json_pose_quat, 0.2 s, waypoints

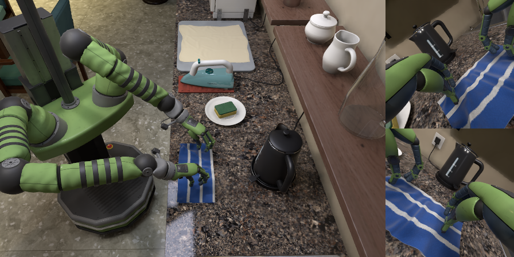R 727 102 41, 18 25 -95, 58 76 30, 22, tips 15 23 147, 23 60 144, 6 59 144. L 632 244 41, 29 9 -95, -90 -30 -31, 22, tips 15 -22 147, 23 -59 143, 6 -60 143. Camera 1096 -303 991, -45 47 -76, 72 70 1
{"right": {"position": [0.727, 0.102, 0.041], "rotation": [0.046, 0.314, 0.937, 0.147], "gripper": 0.022, "thumb": [0.015, 0.023, 0.147], "index": [0.023, 0.060, 0.144], "middle": [0.006, 0.059, 0.144]}, "left": {"position": [0.632, 0.244, 0.041], "rotation": [0.125, -0.802, 0.578, -0.091], "gripper": 0.022, "thumb": [0.015, -0.022, 0.147], "index": [0.023, -0.059, 0.143], "middle": [0.006, -0.060, 0.143]}}

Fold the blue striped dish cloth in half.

{"right": {"position": [0.728, 0.102, 0.041], "rotation": [0.048, 0.302, 0.940, 0.149], "index": [0.023, 0.059, 0.143], "middle": [0.006, 0.059, 0.143]}, "left": {"position": [0.631, 0.244, 0.040], "rotation": [0.128, -0.806, 0.571, -0.091], "gripper": 0.023, "middle": [0.006, -0.059, 0.143]}}
